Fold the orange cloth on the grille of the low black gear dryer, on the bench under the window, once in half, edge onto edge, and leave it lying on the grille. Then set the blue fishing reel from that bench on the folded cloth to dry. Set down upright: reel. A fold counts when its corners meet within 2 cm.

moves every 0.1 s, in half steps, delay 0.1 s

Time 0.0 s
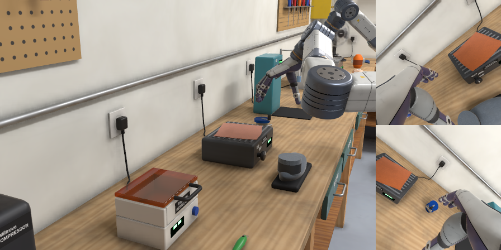C516 R618552650500600500410500544096t515488623i521606624m504606625r487607622l472604602e705549664 L568570560500600500590500456096t515512623i521394624m504394625r487393622l472396602e573546471

hold
B500495500
B500482500
B500466500
B500456500
B500454500
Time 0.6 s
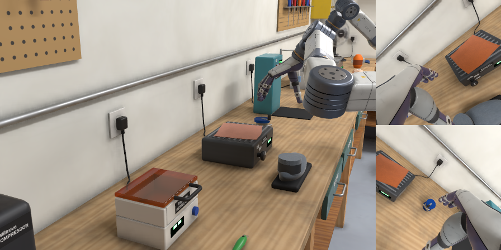C516 R622552657500600501410500544096t515488623i521606624m504606625r487607622l472604602e708549671 L571570567500600501590500456096t515512623i521394624m504394625r487393622l472396602e576546477

B500462500
B500477501
hold
hold
hold
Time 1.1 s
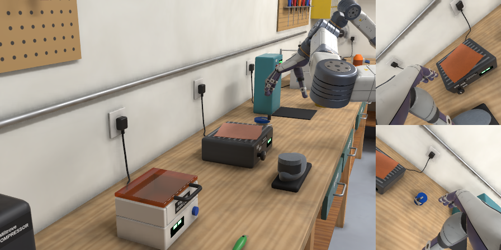C516 R628552670500600500410500544096t515488623i521606624m504606625r487607622l472604602e715549685 L578570580500600500590500456096t515512623i521394624m504394625r487393622l472396602e584546491

hold
hold
hold
hold
hold
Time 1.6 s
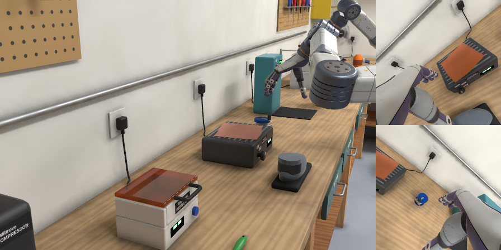C516 R628552670500600500410500544096t515488623i521606624m504606625r487607622l472604602e715549685 L578570581500600500590500456096t515512623i521394624m504394625r487393622l472396602e583546491

hold
Li499500500m500507500r500502500
Li497500500m500533494r500520501l501508504
Li495500500m501555473r501552487l503537506
Lm502549457r502561457l507560486
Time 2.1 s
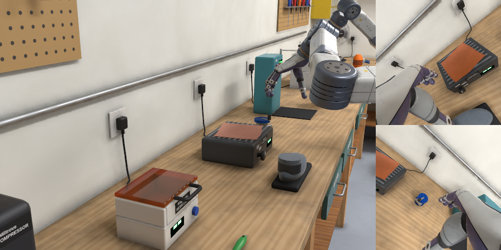C516 R628552670500600500410500544096t515488623i521606624m504606625r487607622l472604602e715549685 L578570580500600500590500456084t515512623i518395624m504431616r488421621l473411608e583546491

Li497500500m502525462r502539448l506551460
Lm501507480r502512463l507523456
Lm500502493r501501489l501504475
Lm500500495r500500498l500500492
Lm500500496r500500498l500500498
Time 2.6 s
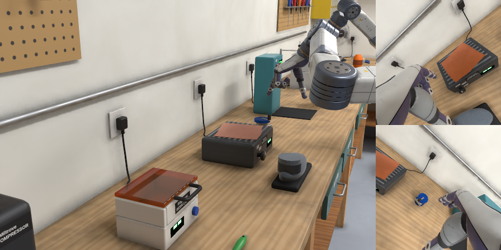C516 R628552670500600500410500544096t515488623i521606624m504606625r487607622l472604602e715549685 L578570580500600500590500456071t515512623i515395624m506457577r490460569l479462563e583546491

Ri499500500m500493500r500499500 Lr500499497l500500498
Ri497500500m500467494r500480501l501492504 Lr500500498l500500498
Ri495500500m501445473r501448487l503463506 Lr500500499l500500498
Rm502451457r502439457l507440486
Ri497500500m502475462r502461448l506449460
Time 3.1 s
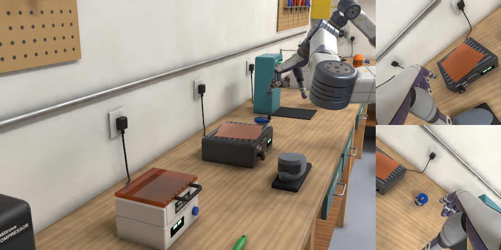C516 R628552670500600500410500544075t515488623i517604624m505550598r489552604l472561606e715549685 L578570580500600500590500456072t515512623i515395624m506457574r490460566l479461560e583546491

Rm501493480r502488463l507477456
Rm500498493r501499489l501496476
Rm500500495r500500498l500500492
Rm500500496r500500498
R499502498498500501500l500500498
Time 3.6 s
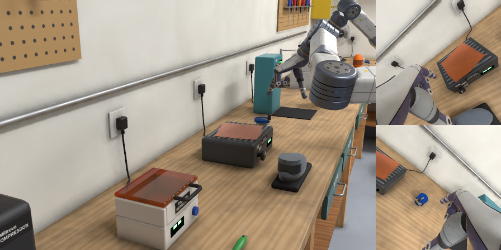C516 R628552670500600500410500544072t515488623i515605624m506544575r490540569l479539563e715549685 L578570580500600500590500456072t515512623i515395624m506457574r490460566l479461560e583546491

R495504492494500501500r500500498l500500498
R488506481488500503500l500500498
R480510472482500504500
R474514462474500507500l500500499
R469516451465502508500e493512500
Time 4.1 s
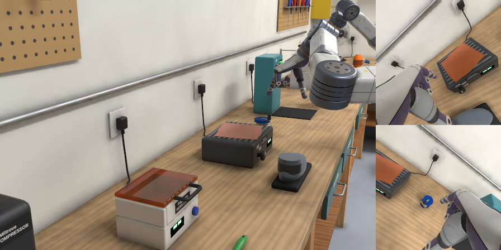C516 R625554665498600491410502544072t515488623i515605624m506544574r490540567l479539561e714550684 L578570580500600500590500456072t515512623i515395624m506457574r490460566l479461560e583546491

R467516440456502509500e492510498
R464512431449504508500e489514497
R460510421439506508500e483520496
R461506414430510506500e486526497
R460500409421512502500e482530494
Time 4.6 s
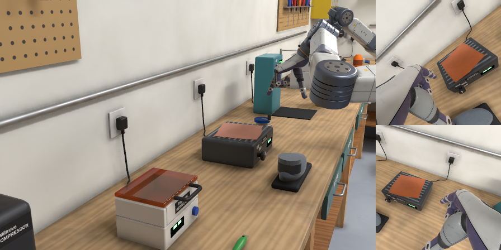C516 R616557648490587451411515544072t515488623i515605624m506544574r490540567l479539560e711554684 L578570580500600500590500456072t515512623i515395624m506457574r490460566l479461560e583545491

R460488409414514497500e482530494
R459478412403518492500e481534493
R459468419393520484500e483538492
R458458432385522475500e485540491
R454454449378524467500e483544487
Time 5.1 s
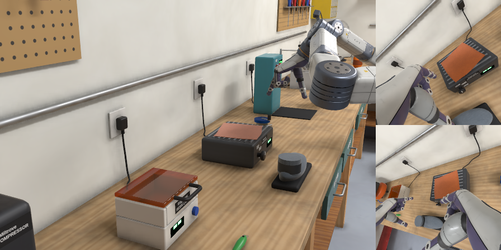C516 R605548623482520404421556526072t515488623i515605624m506544574r490540567l479539560e705563682 L578570580500600500590500456072t515512623i515395624m506457574r490460566l479461560e583546491

R450452470373526459500e486550485
R443456495366526451500e487554482
R437466520362524445500e488552481
R430480543359522440500e487552480
R427494560357520436500e487548480
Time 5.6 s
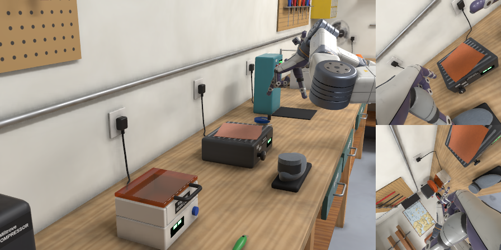C516 R589535624451436440452577458072t515488623i515605624m506544574r490540567l479539560e702575678 L578570580500600500590500456072t515512623i515395624m506457574r490460566l479461560e583546491

R426506570359520437500
R427512572364520441500
R431510567371520448500
R439506554379518457500
R449502546386518465500e460496489
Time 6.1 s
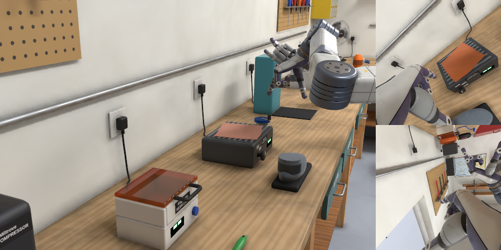C516 R571537644418449525464512408072t515488623i515605624m506544574r490540567l479539560e696581674 L578570580500600500590500456072t515512623i515395624m506457574r490460566l479461560e583546491

R455508537388518468500e460488492
R463514535389520473500e461482494
R471524525391520476500e460482492
R478530518393522479500e462480493
R486534511395524483500e461480491
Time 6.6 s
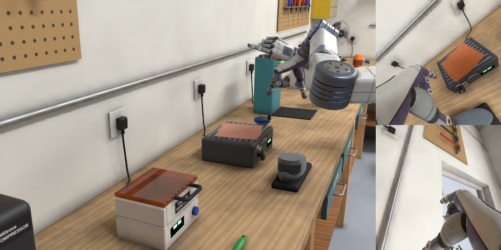C516 R562545653420511559446445437072t515488623i515605624m506544574r490540567l479539560e686577672 L578570580500600500590500456072t515512623i515395624m506457574r490460566l479461560e583546491

R494538506400528487500e461478491
R501540502405532491500e463478490
R508540497410536492500e463476490
R513538494417538495500e465476489
R518540491422540496500e468476490
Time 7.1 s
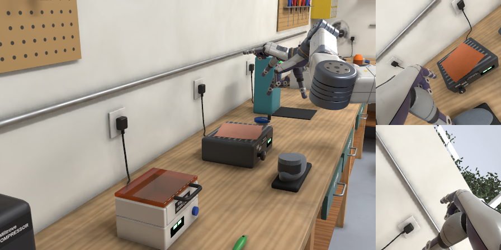C516 R563557653437562547433426509072t515488623i515605624m506544574r490540567l479539560e677572670 L578570580500600500590500456072t515512623i515395624m506457574r490460566l479461560e583546491

R522542491427544496500e467474488
R526554489430544487500e468478487
R523568488438534475500e473486486
R514574484451514467500e485498491
R506570482461494463500
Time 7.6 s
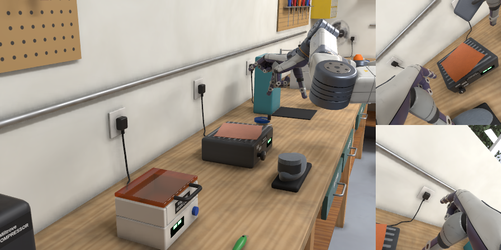C516 R569570650456586524437451561072t515488623i515605624m506544574r490540567l479539560e672569668 L578570580500600500590500456072t515512623i515395624m506457574r490460566l479461560e583546491

R501562478469482465500
R498552478473476472500
R498542478475476478500
R498532478475476483500
R499526479477478486500
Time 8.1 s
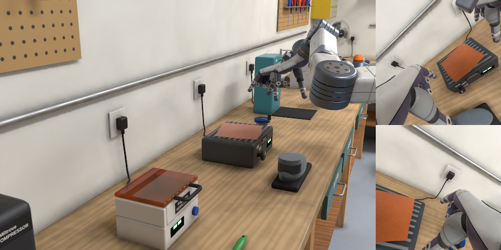C516 R570585643479598494419486556072t515488623i515605624m506544574r490540567l479539560e671571666 L578570580500600500590500456072t515512623i515395624m506457574r490460566l479461560e583546491

R500522481480482491500
R499516484484484493500
R500512486485488495500
R500506488488490496500
R500506493492492498500
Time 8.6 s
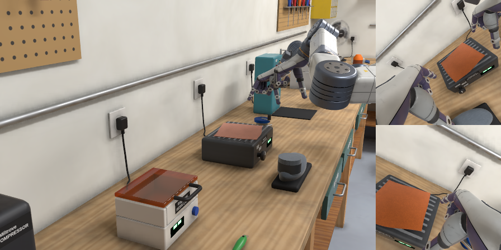C516 R570589638486597479412498547072t515488623i515605624m506544574r490540567l479539560e671573666 L578570580500600500590500456072t515512623i515395624m506457574r490460566l479461560e583546491

R500502496
R502502499497498499500
R500500500
hold
hold
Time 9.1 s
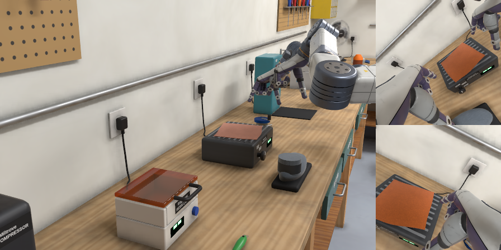C516 R570589637488596475410500544072t515488623i515605624m506544574r490540567l479539560e671573665 L578570580500600500590500456072t515512623i515395624m506457574r490460566l479461560e583546491

hold
Rt500509501i500486501 L488506503503500498500t500491501i500514501
Rt500512501i500484501 L475514509507500496500t500488501i500516501
Rt500514501i500486501 L460524511511500495500t500486501i500514501
Rt500512500i500487500 L454530512513500494500t500488500i500513500
Rt500513500i500487500 L449532513515500493500t500487500i500513500
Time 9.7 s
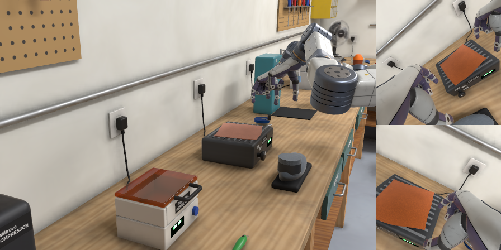C516 R570589638488596475410500544046t515504625i515585626m506544574r490540567l479539560e671573665 L571574582503600506590500456046t515496625i515415626m506457574r490460566l479461560e584550488

Rt500512500i500489500 L450534515515500493500t500488500i500511500
Rt500511500i500495500 L450536515515500493500t500489500i500505500
Rt500510500i500495500 L453538515513500494500t500490500i500505500
Rt500507499i501489498m500500499r500501498l500501499 L455540514513500494500t500493499i501511498m500500499r500500499l500499499
R500500500501502502500t500501500i500498500m500500501r500500499 L458542512513500494500t500499500i500502500m500500501
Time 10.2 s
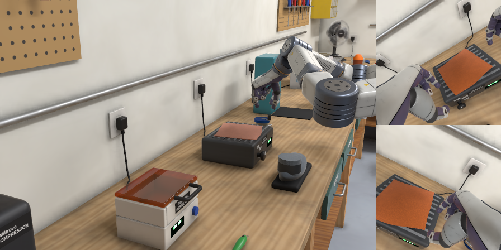C516 R570589637488596475410500544022t515521624i515571625m506543574r490540566l479539560e671573665 L560583587509598517589499455021t515479624i515429625m506457574r490460566l479461560e585557487

Rt501508499i501491499m500500499r500500499 L466540509513500494500t501492499i501509499m500500499
Rt502520495i502482495m500500497r500500497l500500497 L474532507511500495500t502480495i502518495m500500497r500500497l500500497
Rt499499500i499503500m500500501r500500501l501500500 L486520504508500497500t499501500i499497500m500500501r500500501l500500501
Rt499492502m500500502 Lt499508502m500500502l500500501
Rr500500502l500500502 Lr500500502
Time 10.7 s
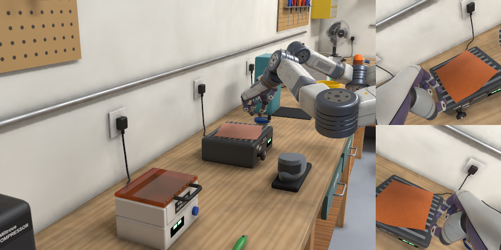C516 R570589637487596476411499545015t515525624i515568625m506543574r490540566l479539559e671573665 L554589588513596524589500455015t515475624i515432625m506457574r490460566l478461559e586562485

hold
hold
R494512494 L500512507e499498503
R489526490 L498526515
R484540486 L499538524
R483546484499500498500 L498544527
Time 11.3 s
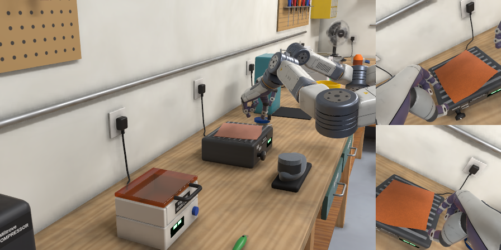C516 R569591637487596476411499545021t515521625i515572625m506543574r490540566l478539560e671574665 L554591590512596524589500455021t515479625i515428625m506457574r490460566l478461559e585562486

R483548484 L500548526
R484550486 L498550523
R487550487 L500552519
R489548490 L499550517
R494544494 L500544512
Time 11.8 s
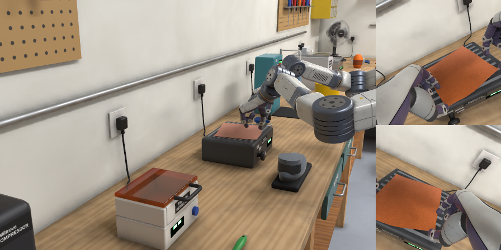C516 R565604633488596475411500545021t515521625i515572625m506543574r490540566l478539560e669580660 L554604596513596524589499455021t515479625i515428625m506457574r490460566l478461559e586569492

R496536498500498500500 L499534506
R499528498 L501528502
R499522498 L500522500501500502500
hold
L500506500
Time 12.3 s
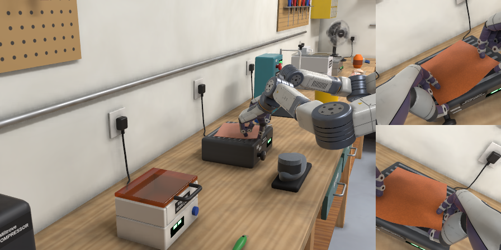C516 R564611632488596475410500544021t515521625i515572625m506543574r490540566l478539560e670583659 L554611597512596525589500455021t515479625i515428625m506457574r490460566l478461559e587572492

R500508500
hold
Rt500499499 Li500500501
hold
hold
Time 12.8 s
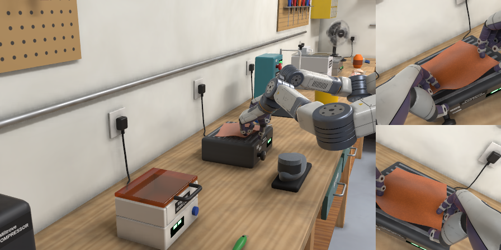C516 R565611632488596475410500544021t515522624i515572625m506543574r490540566l478539560e670583659 L554611597512596525589501455021t515479625i515428626m506457574r490460566l478461559e587572492

hold
Rt500499501i500501501
R502506499 L500506500
R513506494503500505500 L507508496502500503500
R526508489504500510500i500501500 L514510492506500510500e504506476
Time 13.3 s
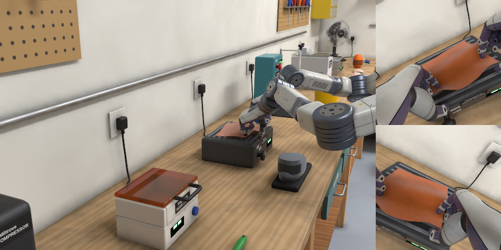C516 R565611632487596476410499544020t515524624i515573626m506543574r490540566l478539560e671583660 L554611597511596526589502455022t515479625i515427626m506457574r490460566l478461559e587572491

R535508485503500508500t500497501 L520514487512500523500i500501499
R537510484504502507500t500494501 L524516485516500533500
R535510485510502515500t500498500i500496499 L525518487518500536500i500505499
R534514483515500528500t500500499 L523518488518500536500i500507499
R529514486518500536500t500501500e560534512 L518518491519498538500
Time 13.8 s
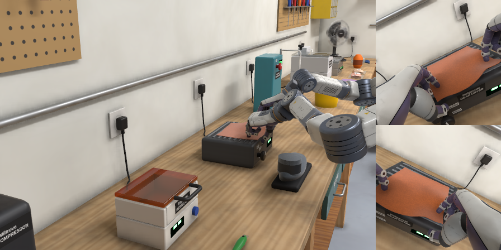C516 R573612629474595482412484544024t515520624i515574625m506543574r490540566l478539560e680589663 L558613594486591538585531457023t515479625i515425625m506457574r490460566l478461559e592580482

R526516489519500538500i500497500 L515518493519498538500i500507500
R521516492519500538500 L510516494519500538500i500505500
R516514492519500538500i499497500 L508516495518500536500e532546480
R510512494518500541500i499497500 L507514496513500525500i500507499e525534487
R508512495518500536500 L506510499508500514500i500508499
